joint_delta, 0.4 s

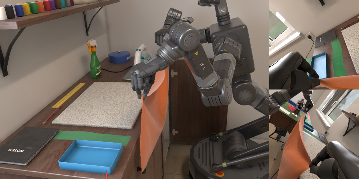R joints 93 1 -52 113 64 -82 29, 379 175 979, 10 30 -95, 29 90 31, 0, tips 11 43 125, 18 51 126, 6 45 63, -10 43 56, -22 41 51. L joints 43 71 44 76 49 -102 -17, 377 730 980, 16 7 -99, -91 -37 -17, 0, tips 13 -38 125, 17 -49 125, 6 -45 63, -10 -42 56, -22 -42 51. Torso joints 130. Camera 195 1443 1301, 25 -89 -38, -97 -24 -7

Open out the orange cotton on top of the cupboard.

R511514493505512511506500t505520493i502481492m500500500r500500500l500500500 L503506496487503506494501t503479492i504519491m500501501r500500500l501501500 T499
